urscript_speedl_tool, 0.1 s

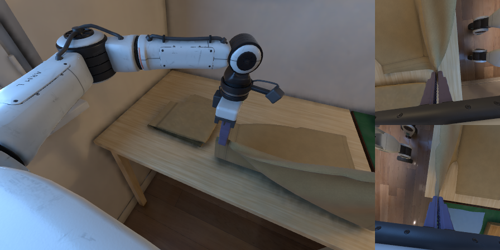R 479 269 126, 0 100 0, 40 0 92, 3. L 110 390 330, 0 100 0, -41 0 -91, 5. Base. Head 29 45. Camera 1324, 0 70 71, 100 0 0

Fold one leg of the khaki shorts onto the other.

speedl(in_tool([-0.032, -0.028, 0.000, -0.02, 0.01, 0.07]), a=5) # right
rq_move(244) # right
speedl(in_tool([0.032, -0.005, -0.001, -0.01, 0.00, 0.09]), a=5) # left
rq_move(255) # left
set_base([0.000, 0.000, 0.06])
set_head([0.00, 0.00])
